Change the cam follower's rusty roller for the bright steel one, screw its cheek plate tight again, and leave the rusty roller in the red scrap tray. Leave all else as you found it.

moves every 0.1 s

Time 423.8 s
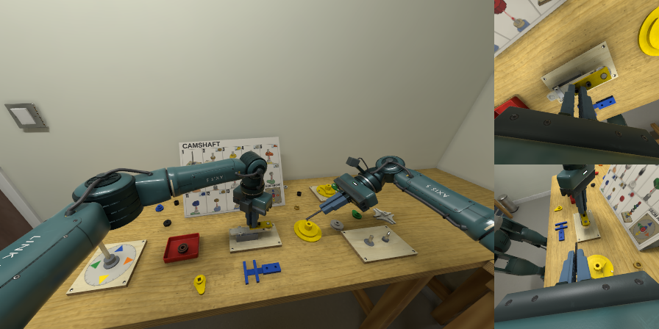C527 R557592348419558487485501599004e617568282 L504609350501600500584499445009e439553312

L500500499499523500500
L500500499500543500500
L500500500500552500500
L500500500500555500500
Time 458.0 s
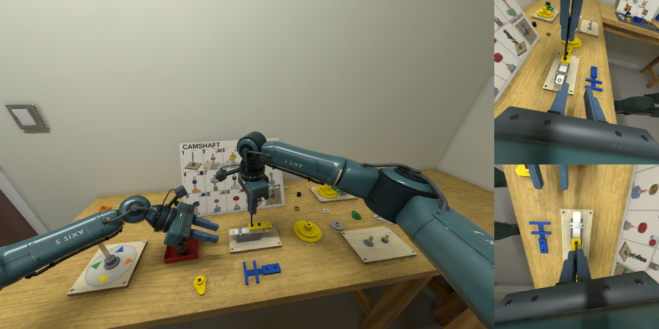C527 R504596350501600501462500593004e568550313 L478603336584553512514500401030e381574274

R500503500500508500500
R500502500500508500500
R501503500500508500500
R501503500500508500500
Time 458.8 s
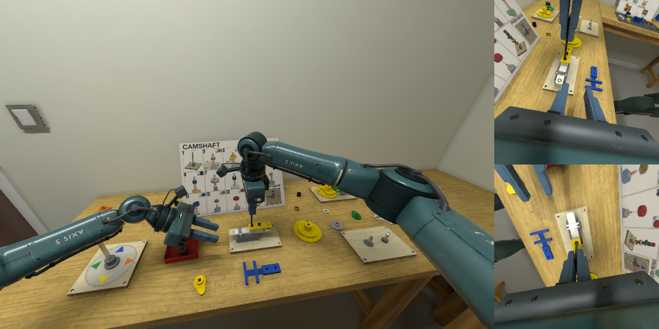C527 R504596350501600501486499599004e568551313 L478603336584553512514500401030e381574274

R500503500499508499500
R501503501499508500500
R500502500500508500500
R500503500500508500500
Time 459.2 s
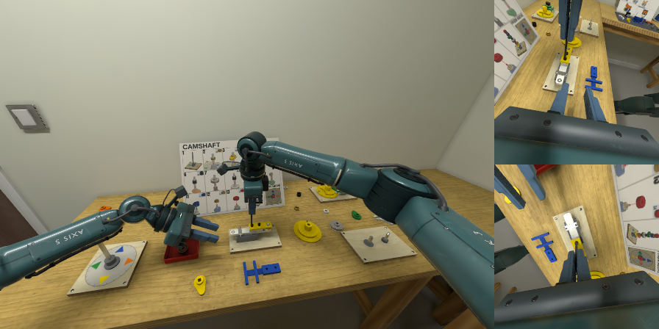C527 R504596350501600500498500600004e568551313 L478603336584553512514500401030e381574274

R500503500500508500500
R501503500500508500500
R501503500500508500500
R501503500500509500500
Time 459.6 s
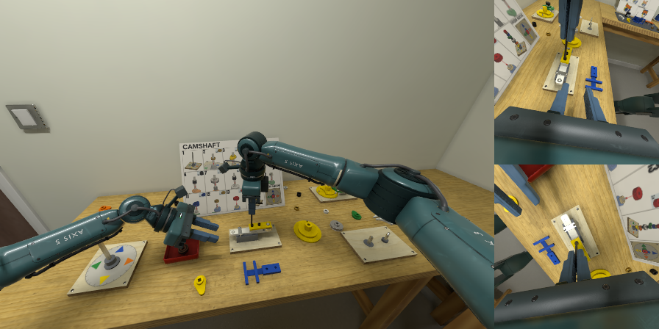C527 R504596350501600500510500600004e568551313 L478603336584553512514500401030e381574274

R500503500500509499500
R500503500500508499500
R500503500500508500500
R500502500500508500500
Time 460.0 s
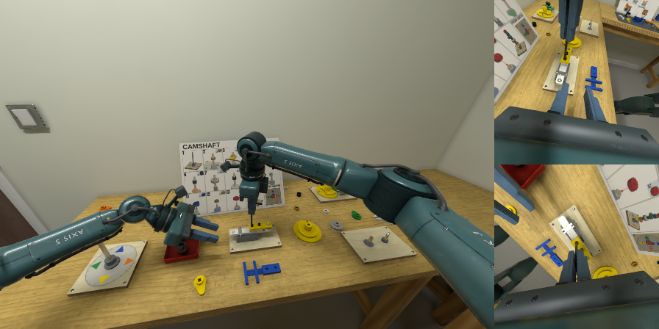C527 R504596350501600500522499598004e568551313 L478603336584553512514500401030e381574274

R500503500499508500500
R501503500499508500500
R501503500500508500500
R501503500500508500500
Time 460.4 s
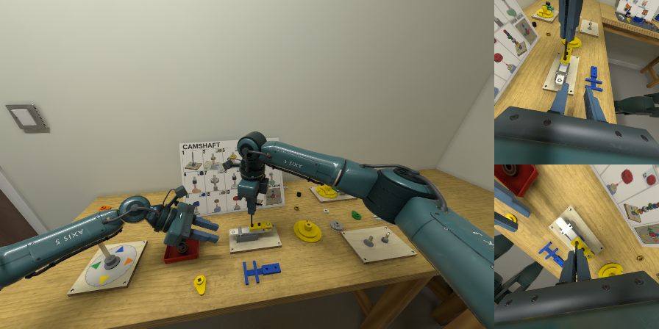C527 R504596350501600500533500594004e568551313 L478603336584553512514500401030e381574274

R501503500500509500500
R500503500500509500500
R500503500500508499500
R500503500500508499500
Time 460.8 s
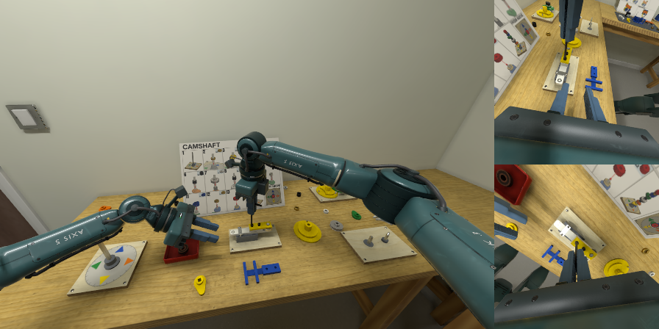C527 R504596350501600500545499589004e568551313 L478603336584553512514500401030e381574274

R500502500500508500500
R500503500499508500500
R501503500499508500500
R501503500500508500500
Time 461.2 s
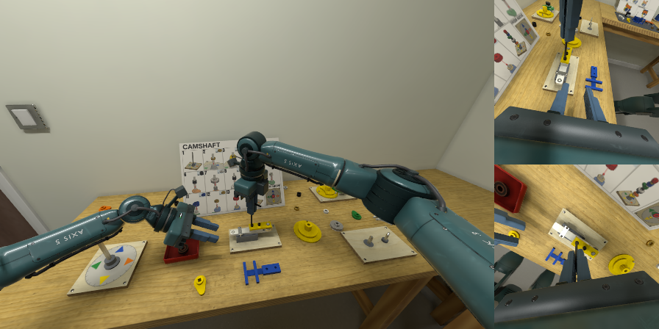C527 R504596350501600499555500583004e568551313 L478603336584553512514500401030e381574274

R501503500500508500500
R501503500500509500500
R501502500500509500500
R500503500500508499500
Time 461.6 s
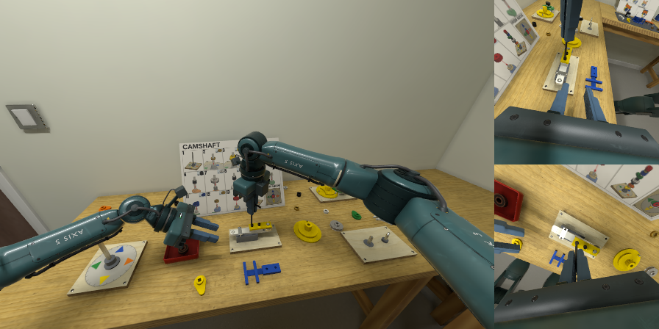C527 R504596350500600500564500577004e568551313 L478603336584553512514500401030e381574274

R500503500500508499500
R501503500500508500500
R501502500499508500500
R501503500499509500500
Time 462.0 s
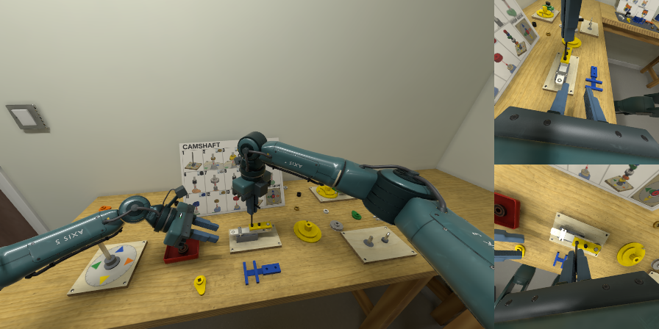C527 R504596350501600499574500567004e568551313 L478603336584553512514500401030e381574274

R500502500500508500500
R499501500500508500500
R499500500500508500500
R499501500500508500500
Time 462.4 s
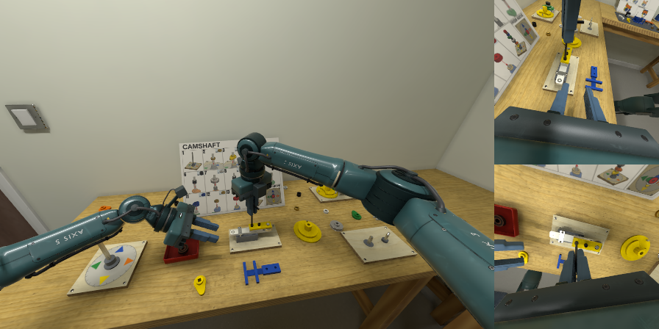C527 R504597350501600499582500558004e568552313 L478603336584553512514500401030e381574274

R500500500500497500500
hold
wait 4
R500502500
R500503500
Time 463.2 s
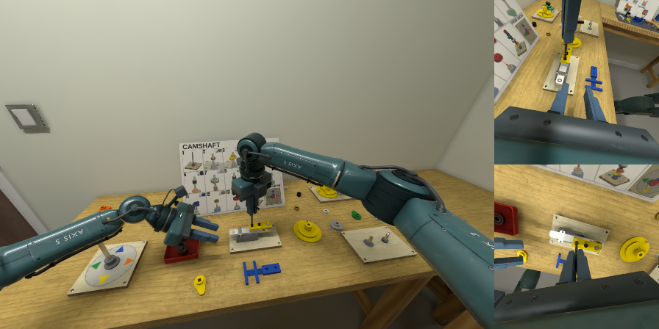C527 R504597350501600499579500561004e568552313 L478603336584553512514500401030e381574274

R500504500
hold
hold
hold
R500503500
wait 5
R500504500
R500505500
hold
R500505500500504500500
R500505500500511500500
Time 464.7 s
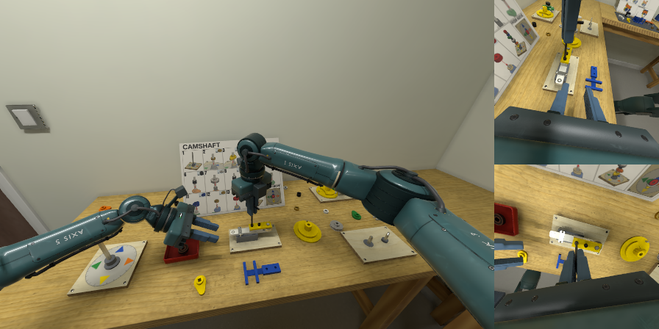C527 R504597350501600500581499559004e568552313 L478603336584553512514500401030e381574274

R500505500499516500500
R500506500499517500500
R500505500500518500500
R501505500500519500500
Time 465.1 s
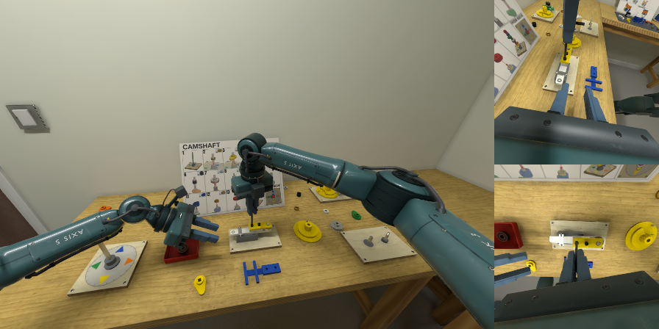C527 R504597350501600499593500538004e568552313 L478603336584553512514500401030e381574274

R501505500499518500500
R501506500499518500500
R500506501499516499500
R500500501500498500500
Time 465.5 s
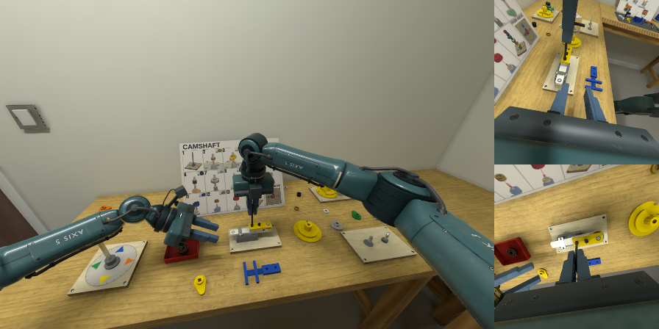C527 R504597350500600499599500514004e568552313 L478603336584553512514500401030e381574274

hold
hold
hold
hold
